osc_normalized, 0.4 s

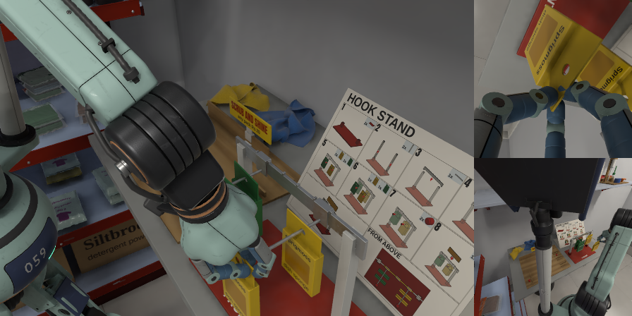R 542 -115 237, 22 26 -94, 65 68 34, 4, tips 0 -3 143, 10 9 149, -10 9 149. Base. Camera 641 -471 672, -23 78 -58, 97 25 -4

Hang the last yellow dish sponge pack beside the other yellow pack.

[0.100, 0.033, -0.002, 0.000, 0.000, 0.000, 1.00, 0.000, 0.000, 0.000, 0.000, 0.000, 0.000, 0.000, 0.000, 0.000, 0.000, 0.000, 0.000]
